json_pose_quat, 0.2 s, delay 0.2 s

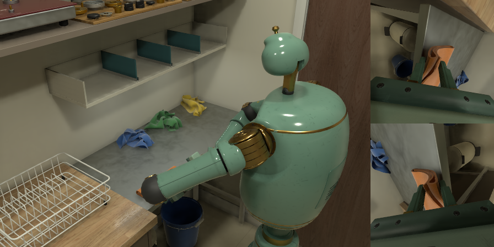R 470 -5 899, 70 0 -71, -71 0 -70, 33. L 468 191 901, 70 0 -71, 71 0 70, 30. Base. Camera -393 1096 1919, 54 -69 -48, -79 -62 -1
{"right": {"position": [0.470, -0.005, 0.899], "rotation": [0.270, -0.655, 0.653, -0.269], "gripper": 0.033}, "left": {"position": [0.468, 0.191, 0.901], "rotation": [0.269, 0.653, 0.654, 0.270], "gripper": 0.030}, "base": [0.000, 0.000, 0.000]}

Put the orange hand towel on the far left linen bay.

{"right": {"position": [0.468, -0.005, 0.897], "rotation": [0.270, -0.654, 0.653, -0.269], "gripper": 0.017}, "left": {"position": [0.466, 0.191, 0.899], "gripper": 0.020}}
